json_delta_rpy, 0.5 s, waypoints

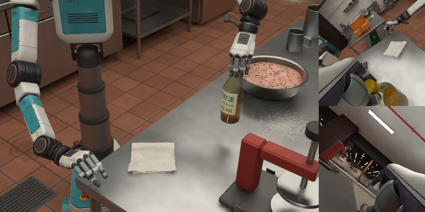R 670 52 55, 58 60 -55, 38 39 84, 27, tips 15 16 122, 15 79 123, 7 37 87, -8 32 78, -18 32 70. L 371 524 234, 0 0 -100, -86 50 0, 22, tips 15 -26 122, 21 -63 123, 4 -63 124, -12 -57 120, -28 -59 108. Camera 1591 122 914, -83 10 -55, 11 99 1

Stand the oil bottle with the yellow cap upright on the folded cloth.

{"right": {"position": {"x": 0.1, "y": -0.3, "z": -0.2}, "thumb": {"thumb_x": 0.1, "thumb_y": 0.0, "thumb_z": 0.0}, "index": {"index_x": 0.1, "index_y": 0.7, "index_z": 0.0}, "middle": {"middle_x": -0.8, "middle_y": -0.4, "middle_z": -0.3}, "ring": {"ring_x": 0.0, "ring_y": 0.1, "ring_z": -0.9}, "little": {"little_x": 0.2, "little_y": 0.2, "little_z": 0.5}}, "left": {"position": {"x": 46.4, "y": -84.8, "z": 19.3}, "rotation": {"roll": -0.1, "pitch": 0.0, "yaw": 0.0}, "grip": 0.07, "thumb": {"thumb_x": 1.0, "thumb_y": -16.3, "thumb_z": -5.4}, "index": {"index_x": -0.3, "index_y": 7.9, "index_z": -2.0}, "middle": {"middle_x": 0.0, "middle_y": 6.0, "middle_z": -2.0}, "ring": {"ring_x": 0.0, "ring_y": -0.8, "ring_z": 0.0}, "little": {"little_x": 0.1, "little_y": -0.4, "little_z": 0.3}}}
